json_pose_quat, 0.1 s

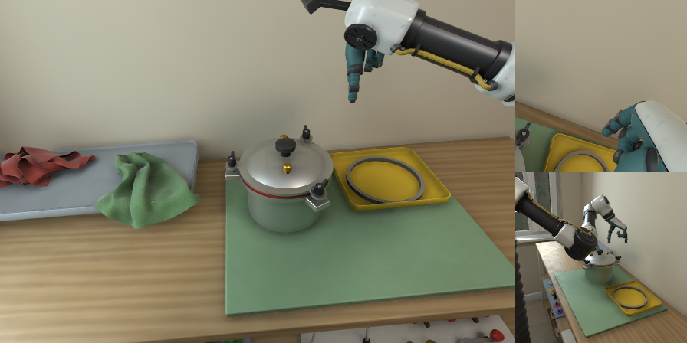R 413 -546 1067, 0 -1 -100, 38 -93 0, 55, tips 15 -1 124, 14 94 126, 6 44 74, -10 41 66, -21 39 59. Base. Camera 233 46 1321, 46 -63 -62, -83 -56 -5
{"arm": {"position": [0.413, -0.546, 1.067], "rotation": [0.003, 0.981, 0.192, -0.001], "gripper": 0.055, "thumb": [0.015, -0.001, 0.124], "index": [0.014, 0.094, 0.126], "middle": [0.006, 0.044, 0.074], "ring": [-0.010, 0.041, 0.066], "little": [-0.021, 0.039, 0.059]}, "base": [0.000, 0.000, 0.000]}

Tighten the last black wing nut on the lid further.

{"done": true}
